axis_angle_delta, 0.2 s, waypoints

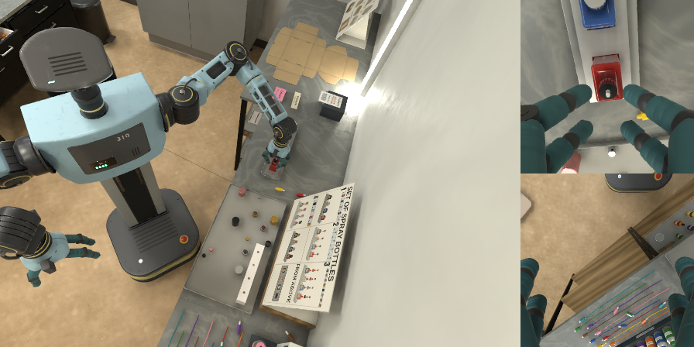R 358 -202 399, 0 0 -100, 0 100 0, 112, tips 19 -66 131, 19 66 131, -19 66 131, -19 -66 131. L 212 555 101, 0 0 -100, 85 53 0, 25, tips 19 21 131, 19 -21 131, -19 -21 131, -19 21 131. Base. Camera 711 15 1198, -37 35 -86, 51 85 13

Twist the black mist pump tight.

right position: 0.0 0.0 0.0; rotation: 0.54 -0.84 0.04 0.1
left position: 0.6 0.6 0.0; rotation: 0.00 0.00 1.00 34.0; gripper: 2.5; thumb: 0.0 0.0 0.0; index: 0.0 0.1 0.0; middle: 0.0 0.0 0.0; ring: 0.0 0.0 0.0
base: 0.0 0.0 0.0
